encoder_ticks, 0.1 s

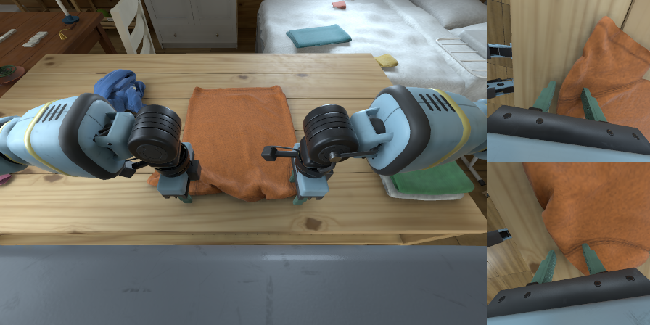R joints 113 39 -97 127 -99 85 -1, 380 -132 839, 0 0 -100, 100 0 0, 50. L joints 105 40 -88 126 77 -91 -4, 385 140 835, 0 1 -100, 100 0 0, 50. Torso joints 380. Base. Head 0 58. Camera 193 0 1268, 53 0 -85, 0 -100 0
3339,2488,949,3492,919,3012,2033,50,3244,2503,1045,3487,2926,1012,2007,50,380,0,0,2048,2049,2708

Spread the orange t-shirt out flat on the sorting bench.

3338,2489,949,3492,918,3012,2033,50,3243,2503,1044,3487,2923,1013,2006,50,380,0,0,2048,2049,2706
